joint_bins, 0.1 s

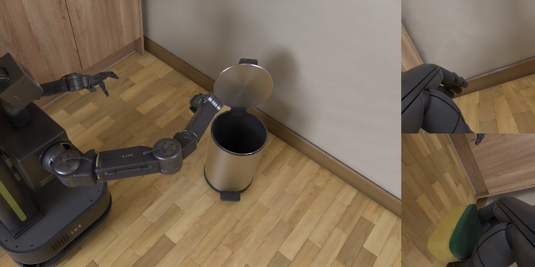R joints 98 47 -101 63 -48 58 89, 656 -267 388, 42 -1 -91, 4 100 1, 36, tips 14 12 105, 18 62 106, 3 60 106, -11 65 102, -24 56 92. L joints 18 44 -30 121 7 -59 71, 550 193 285, 45 -28 -85, -89 -26 -38, 81, tips 13 10 103, 18 -89 104, 3 -90 105, -11 -90 102, -24 -88 86. Torso joints 76. Camera -171 -857 1518, 51 35 -79, 65 -76 8

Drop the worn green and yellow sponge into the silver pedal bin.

130 129 129 117 127 132 128 66 128 128 128 128 128 128 128 128 128 128 128 128 128 128 128 128 128 128 128 128 128 128 255 128 128 128 128 128 128 128 128 128 128 128 128 128 128 128 128
